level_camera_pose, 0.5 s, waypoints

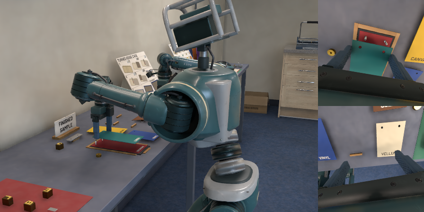R 30 441 1683, 2 100 -1, 26 0 97, 109. L -233 502 1427, -2 100 0, 37 0 93, 89. Base. Camera 557, 0 26 97, 100 0 0
R508610671502600499526500597109 L442625607498600500537500593089 B500500500

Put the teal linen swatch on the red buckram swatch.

L440628609498600500538500592077
